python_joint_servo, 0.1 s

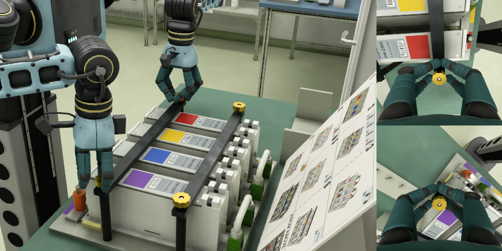R joints 63 88 -61 131 91 -97 -85, 338 -337 157, -6 -5 -100, -61 79 0, 0, tips 19 -10 127, 19 4 125, -19 20 131, -19 -20 131. L joints 84 32 -83 121 88 -91 85, 352 36 158, -1 -8 -100, -100 6 0, 0, tips 19 9 127, 19 -5 125, -19 -20 130, -19 20 130. Torso joints 732. Base. Camera 710 -896 636, -29 82 -49, 94 35 3
right.servo_j([1.096, 1.538, -1.062, 2.288, 1.586, -1.686, -1.476])
right.gripper.move(0.000)
right.move_thumb(0.019, -0.010, 0.127)
right.move_index(0.019, 0.004, 0.125)
right.move_middle(-0.019, 0.020, 0.131)
right.move_ring(-0.019, -0.020, 0.131)
left.servo_j([1.464, 0.560, -1.446, 2.118, 1.537, -1.594, 1.486])
left.gripper.move(0.000)
left.move_thumb(0.019, 0.009, 0.127)
left.move_index(0.019, -0.005, 0.125)
left.move_middle(-0.019, -0.020, 0.130)
left.move_ring(-0.019, 0.020, 0.130)
torso.move(0.732)
base.move(0.000, 0.000, 0.000)

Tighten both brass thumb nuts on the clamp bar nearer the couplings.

right.servo_j([1.080, 1.537, -1.047, 2.285, 1.635, -1.665, -0.804])
right.move_thumb(0.019, -0.009, 0.127)
right.move_index(0.019, 0.003, 0.125)
right.move_middle(-0.019, 0.002, 0.124)
right.move_ring(-0.019, -0.002, 0.123)
left.servo_j([1.455, 0.557, -1.440, 2.113, 1.580, -1.624, 0.815])
left.move_thumb(0.019, 0.008, 0.126)
left.move_index(0.019, -0.003, 0.125)
left.move_middle(-0.019, -0.002, 0.123)
left.move_ring(-0.019, 0.003, 0.123)
